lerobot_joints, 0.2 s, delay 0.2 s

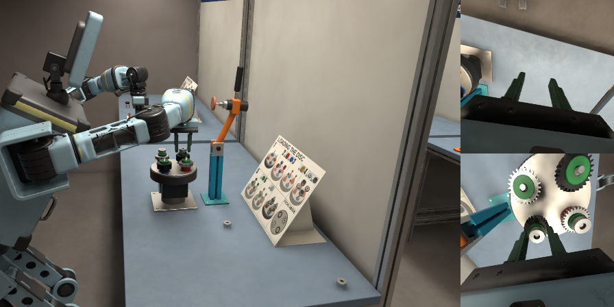R joints 131 -4 -91 56 -79 95 160, 567 51 210, 0 1 -100, -99 16 0, 38. L joints 133 63 -81 111 -76 107 -136, 445 327 254, 0 -1 -100, 13 99 -1, 48. Torso joints 383. Base. Camera 118 -1413 719, 39 86 -32, 92 -39 6
{"right_j1.pos": 130.8, "right_j2.pos": -3.6, "right_j3.pos": -90.6, "right_j4.pos": 56.5, "right_j5.pos": -79.0, "right_j6.pos": 95.2, "right_j7.pos": 159.7, "right_grip.pos": 35, "left_j1.pos": 133.0, "left_j2.pos": 63.2, "left_j3.pos": -81.1, "left_j4.pos": 111.4, "left_j5.pos": -75.5, "left_j6.pos": 107.1, "left_j7.pos": -136.4, "left_grip.pos": 44, "t1.pos": 383.5, "forward.pos": 0.0, "left.pos": 0.0, "turn_left.pos": 0.0}

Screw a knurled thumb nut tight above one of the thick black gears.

{"right_j1.pos": 130.2, "right_j2.pos": -3.6, "right_j3.pos": -89.4, "right_j4.pos": 56.3, "right_j5.pos": -80.0, "right_j6.pos": 96.0, "right_j7.pos": 132.7, "right_grip.pos": 35, "left_j1.pos": 133.0, "left_j2.pos": 63.2, "left_j3.pos": -81.1, "left_j4.pos": 111.4, "left_j5.pos": -75.5, "left_j6.pos": 107.1, "left_j7.pos": -136.4, "left_grip.pos": 44, "t1.pos": 383.4, "forward.pos": 0.0, "left.pos": 0.0, "turn_left.pos": 0.0}
